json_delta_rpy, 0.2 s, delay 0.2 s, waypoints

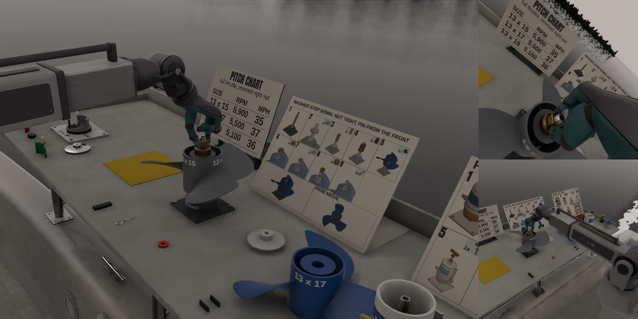R 748 -192 1017, -1 0 -100, 94 -35 -1, 4, tips 11 30 121, 18 66 123, 6 33 80, -8 29 72, -16 31 63. Base. Camera -207 -882 1470, 79 48 -39, 53 -85 4

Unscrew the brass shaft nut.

{"arm": {"position": {"x": 0.8, "y": -1.0, "z": 0.1}, "rotation": {"roll": 0.0, "pitch": -0.6, "yaw": 50.6}, "grip": 0.00, "thumb": {"thumb_x": 9.7, "thumb_y": 24.3, "thumb_z": -10.2}, "index": {"index_x": 1.8, "index_y": -27.2, "index_z": -9.3}, "middle": {"middle_x": 0.1, "middle_y": -1.3, "middle_z": -6.3}, "ring": {"ring_x": 0.1, "ring_y": -1.7, "ring_z": -6.2}, "little": {"little_x": 0.5, "little_y": -0.6, "little_z": -3.5}}, "base": {"forward": 0.1, "left": 0.5, "turn_left": 0.0}}
